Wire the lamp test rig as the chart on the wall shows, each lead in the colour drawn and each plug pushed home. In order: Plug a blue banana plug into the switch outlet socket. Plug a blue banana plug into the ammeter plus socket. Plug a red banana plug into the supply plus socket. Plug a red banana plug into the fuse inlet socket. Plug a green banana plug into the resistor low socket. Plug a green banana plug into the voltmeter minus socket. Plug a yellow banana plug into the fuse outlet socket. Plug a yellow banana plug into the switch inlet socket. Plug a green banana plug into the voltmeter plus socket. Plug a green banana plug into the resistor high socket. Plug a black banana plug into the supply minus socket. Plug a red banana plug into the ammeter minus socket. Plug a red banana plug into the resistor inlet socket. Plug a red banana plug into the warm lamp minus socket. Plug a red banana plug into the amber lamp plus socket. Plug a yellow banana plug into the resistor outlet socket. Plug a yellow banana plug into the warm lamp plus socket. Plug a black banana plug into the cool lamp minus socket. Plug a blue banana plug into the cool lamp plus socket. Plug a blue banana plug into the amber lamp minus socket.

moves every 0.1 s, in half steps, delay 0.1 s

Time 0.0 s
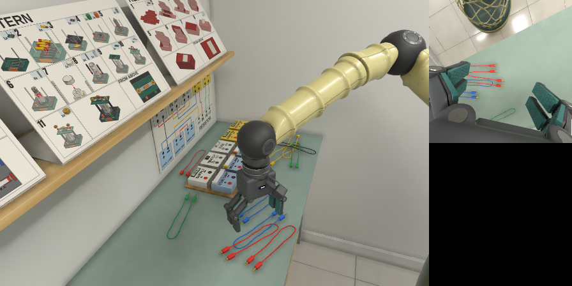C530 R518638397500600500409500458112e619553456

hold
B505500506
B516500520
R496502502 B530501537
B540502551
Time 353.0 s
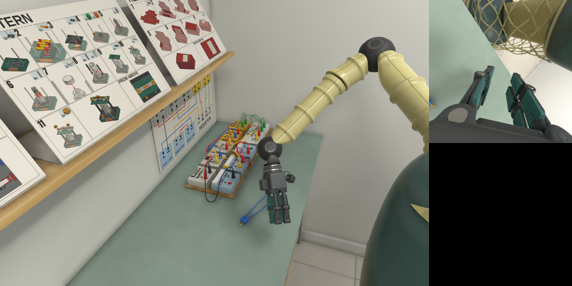C530 R542679438507577436521436426036e632570513

R490528535527478511500e486506499
R488524535525480511500e486506499
R485522534523482510500e488506501
R483520534523482510500e488508501
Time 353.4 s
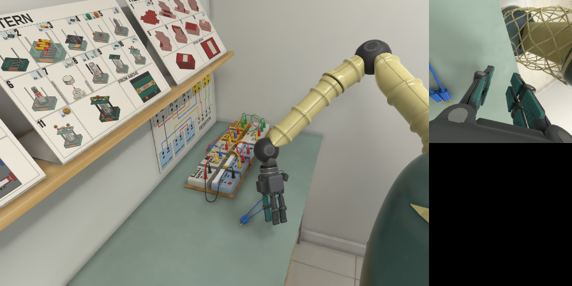C530 R540685446509588454539454420036e630572514

R481518534523484510500e488506499
R481514532523484510500e490504499
R481510528521486510500e492504501
R479508528519488510500e492506501
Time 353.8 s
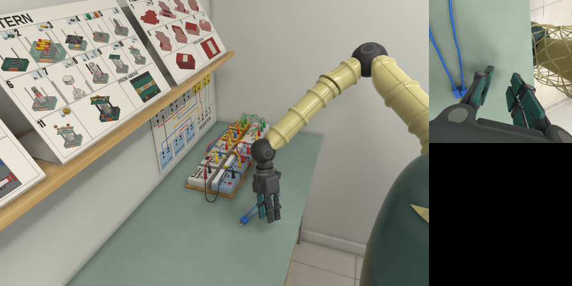C530 R536689454507596472553473420036e627575514

R479508528519488510500e492506501
R480506524517490508500e492506501
R480502522515490506500e494504501
R482502520515492506500e494502499
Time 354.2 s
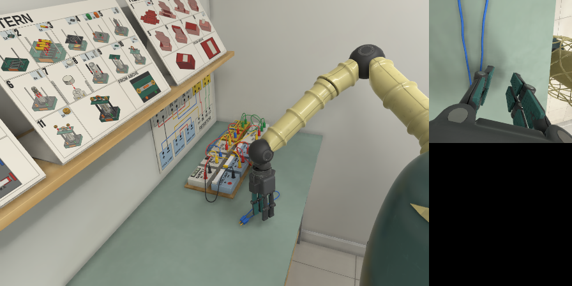C530 R531690460502599484561486422036e625576514

R484502518513494507500e496502500
R486500516511494507500e496502500
R487500513509494505500e498502500
R489500511507496505500e498504500
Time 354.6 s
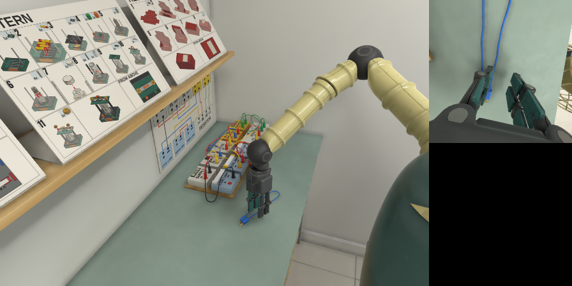C530 R528691463499600492565495424036e624577514

R491500509506496503500e498502500
R493500507504498502500e498500500
R494500503504500502500e498502500
hold
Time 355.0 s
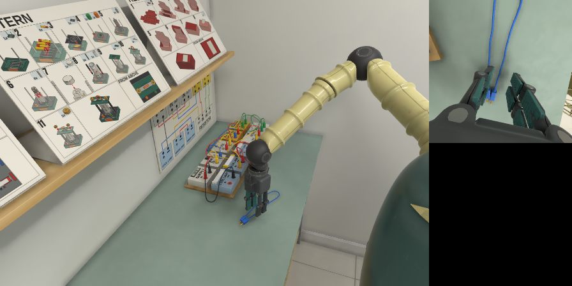C530 R526691465496600496566500425036e624577514

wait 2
R500500500
hold
R502500502
hold
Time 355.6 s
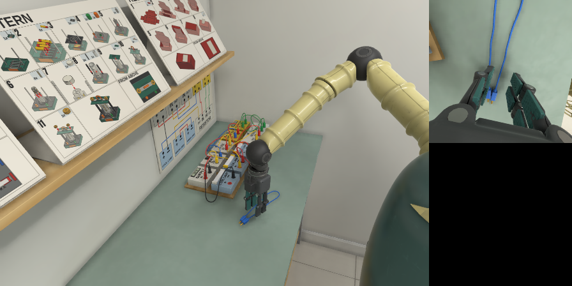C530 R526691465496600497566500425036e624577514

hold
hold
R500500500498498500478
R500504504498498502500
R501508506498500504500
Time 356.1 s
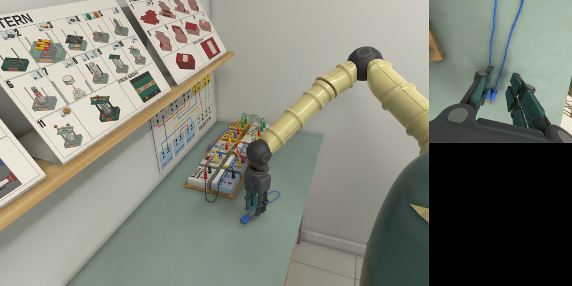C530 R526691466496600496567500426028e624578515

R500510504496500504500
R500510502
R500510502
R500510500500498500500
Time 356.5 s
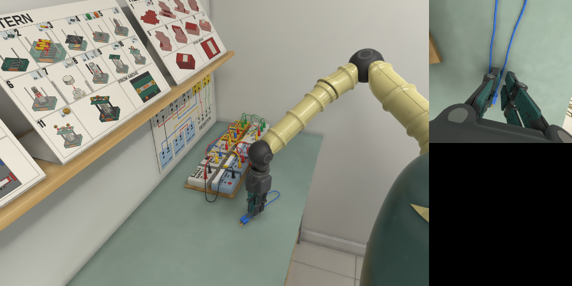C530 R527693467494600494567500426014e626580516

R500512498
R500512498
R500510498
R500510498
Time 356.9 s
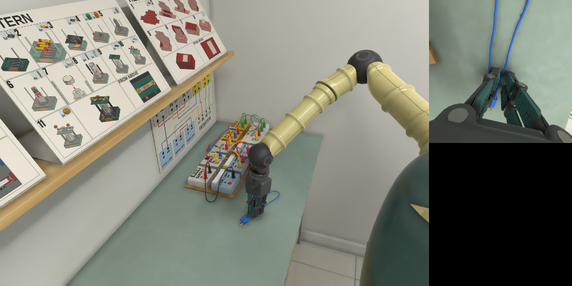C530 R527696467494600494568500426014e625581516

R500512500
R500512500
R500500500
hold
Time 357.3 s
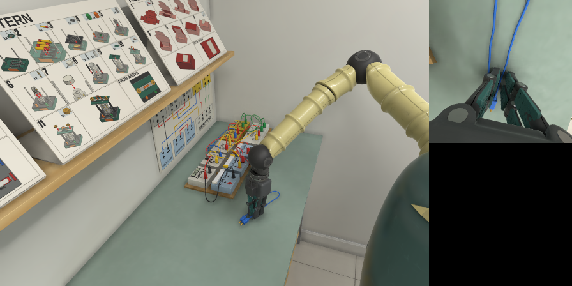C530 R526697467494600494568500426014e624581516

hold
hold
hold
hold
R500498500500500500507
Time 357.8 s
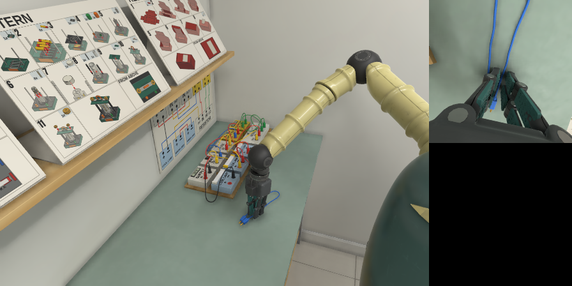C530 R526697467494600494568500426014e625581516

R498498498
R495498494
R491498491
R485500488
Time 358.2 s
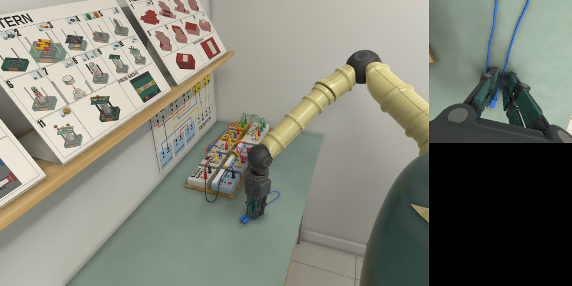C530 R526697466494600494568500426021e624581516

R482500484
R482500482
R484500484500500500479e484504498
R491500491
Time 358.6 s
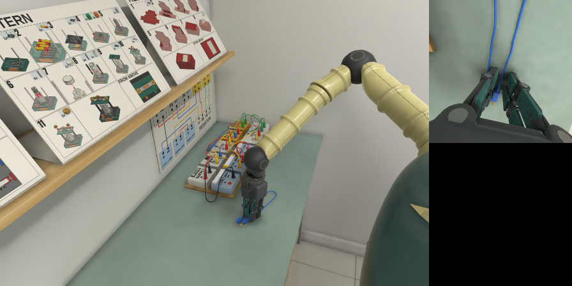C530 R522696462494600494568500426021e619580514

hold
R500500500
hold
hold
R500484500
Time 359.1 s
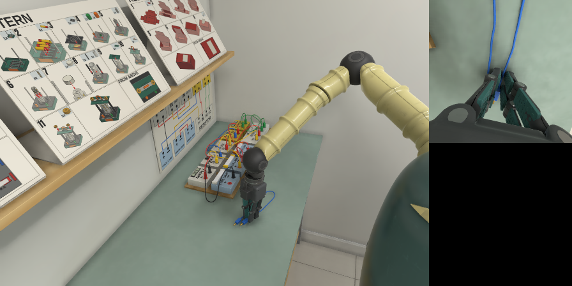C530 R522697462494600494568500426011e618581514

R500464500
R498446502504498498500e511470493
R497436508507494493500e501462486
R492430517514488484500e479450474
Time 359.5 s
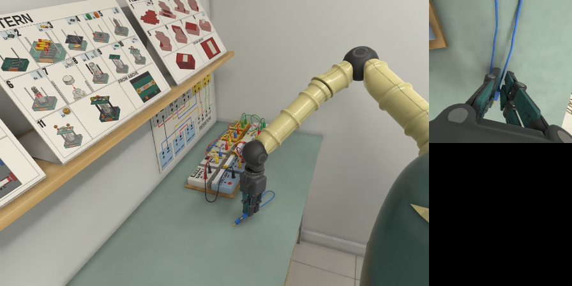C530 R521686463496600497569500428011e620574512

R486426524522480478500e460440462
R481426528529474473500e442434450
R476428535535472472500e431430439
R474436541541470472500e427434433
